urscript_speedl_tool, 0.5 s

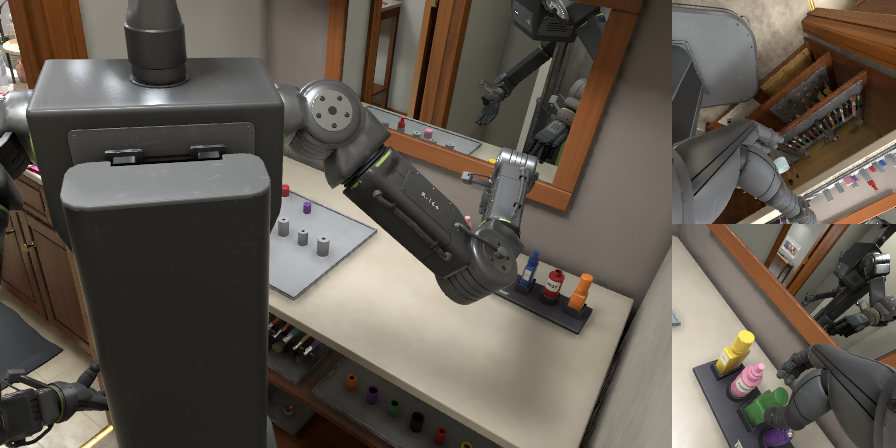R 375 638 1019, -4 100 4, 28 -3 96, 37, tips 12 14 105, 20 64 106, 5 64 105, -8 34 52, -18 33 47. L -328 806 702, 52 -22 82, -22 -97 -12, 81, tips 13 10 103, 18 -89 104, 3 -90 105, -11 -90 102, -24 -88 86. Base. Camera 1621, 4 56 83, 100 -8 0

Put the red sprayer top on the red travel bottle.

speedl(in_tool([0.232, 0.011, 0.025, 0.03, -0.01, -0.52]), a=5) # right
rq_move(135) # right
set_thumb([0.000, 0.000, 0.000]) # right
set_index([0.000, 0.000, 0.000]) # right
set_middle([0.000, 0.000, 0.000]) # right
set_ring([0.000, -0.001, 0.007]) # right
set_little([0.000, 0.000, 0.000]) # right
speedl(in_tool([0.000, 0.000, 0.000, 0.00, 0.00, 0.00]), a=5) # left
rq_move(0) # left
set_thumb([0.000, 0.000, 0.000]) # left
set_index([0.000, 0.000, 0.000]) # left
set_middle([0.000, 0.000, 0.000]) # left
set_ring([0.000, 0.000, 0.000]) # left
set_little([0.000, 0.000, 0.000]) # left
set_base([0.000, 0.000, 0.000])
